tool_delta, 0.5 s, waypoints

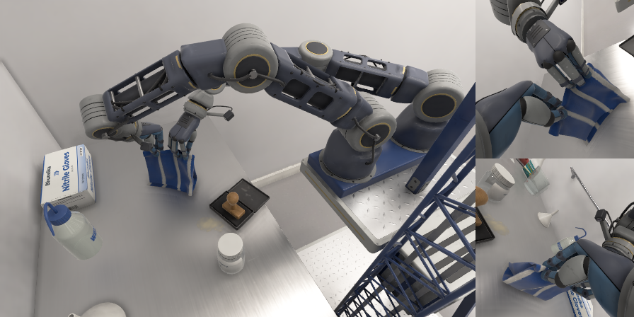R -166 519 524, -22 96 -15, -48 -24 -84, 0, tips 13 26 105, 21 38 104, 4 41 106, -11 38 102. L -238 513 538, 0 100 0, -38 0 -93, 0, tips 14 -31 104, 18 -44 106, 3 -42 105, -11 -38 102. Camera 646, -2 71 70, 100 2 0

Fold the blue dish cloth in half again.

R506495518500500500499t501516495i496493497m500494497r500498499 L502501515t500486495i499510496m500504498r500500500
